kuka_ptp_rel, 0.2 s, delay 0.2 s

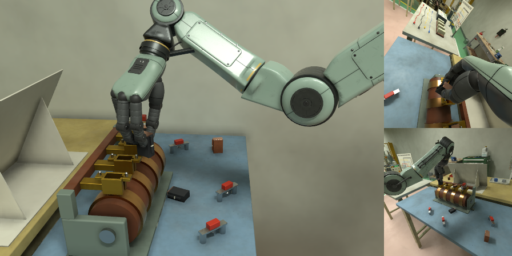R joints 22 41 80 40 -110 -67, 687 -107 1042, 1 0 -100, 46 89 0, 15, tips 19 39 149, 31 73 150, 8 73 150, -14 51 68. Torso joints 699. Base. Camera 528 546 1332, 8 -92 -38, -100 -8 -1

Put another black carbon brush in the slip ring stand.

PTP_REL {A1 -1.72, A2 3.53, A3 -7.08, A4 0.09, A5 0.04, A6 -6.95}
GRIP(0.4)
